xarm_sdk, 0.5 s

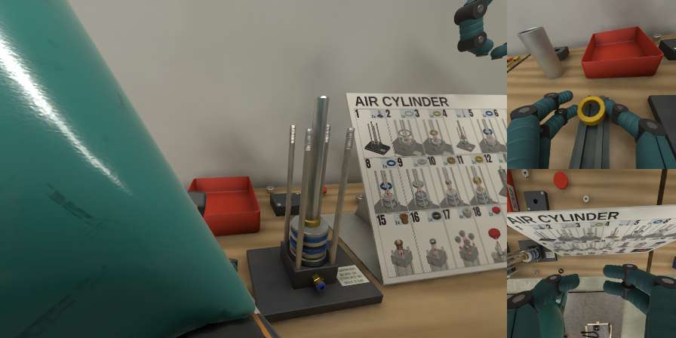R 442 -379 306, 0 0 -100, 0 -100 0, 29, tips 0 -24 129, 12 22 130, -12 22 130. L 429 44 40, 86 20 -47, 10 -97 -23, 38, tips 0 25 146, 12 -34 147, -12 -24 148. Base. Head -9 17. Camera 201 -14 239, 94 -14 -30, -15 -99 0
right.set_servo_cartesian([441.9, -378.5, 305.9, 179.9, 0.0, 0.2])
right.set_gripper_position(194)
right.move_thumb(0.0, -23.6, 129.3)
right.move_index(11.5, 22.4, 130.2)
right.move_middle(-11.5, 22.2, 130.2)
left.set_servo_cartesian([429.3, 44.4, 39.5, -154.2, -58.7, -16.6])
left.set_gripper_position(253)
left.move_thumb(0.0, 25.5, 145.6)
left.move_index(11.5, -34.1, 146.5)
left.move_middle(-11.5, -24.3, 148.5)
base.move(0.0, 0.0, 0.0)
head.move(-8.6, 17.2)

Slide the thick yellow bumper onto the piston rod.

right.set_servo_cartesian([442.0, -378.7, 305.9, 179.9, -0.1, 0.2])
right.move_thumb(0.0, -24.4, 129.2)
right.move_index(11.5, 22.3, 130.3)
right.move_middle(-11.5, 22.1, 130.3)
left.set_servo_cartesian([451.7, 36.3, 78.9, -155.2, -58.7, -16.3])
left.set_gripper_position(153)
left.move_thumb(0.0, 18.8, 143.7)
left.move_index(11.5, -33.5, 146.9)
left.move_middle(-11.5, -14.8, 146.2)
base.move(0.0, 0.1, 0.0)
head.move(-8.7, 17.2)
